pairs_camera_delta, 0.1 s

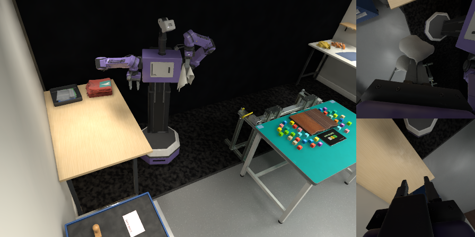R -325 -231 1769, -8 75 65, 100 6 4, 44. L 63 -378 1695, -8 75 65, 0 -65 76, 6. Base. Camera 2219, 8 -75 -65

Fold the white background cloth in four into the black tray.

R: position x=+0 y=-2 z=+0 rotation rx=-0.1 ry=+0.0 rz=+0.0 | L: position x=-1 y=-2 z=+1 rotation rx=-0.2 ry=+0.0 rz=+0.0 grip=-6 | base forward=-41 left=+2 turn_left=-7.1
